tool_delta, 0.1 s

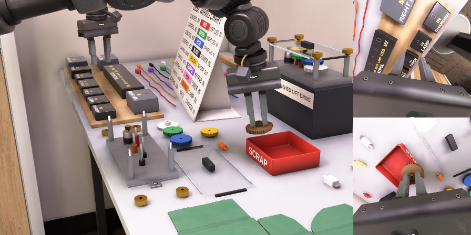R 167 369 967, 14 99 1, -98 14 11, 15. L -240 318 1390, 0 100 0, -81 0 -59, 35. Base. Camera 1272, -1 35 94, 100 3 0

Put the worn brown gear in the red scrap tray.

R494468519503499500495 L500500500 B500500500
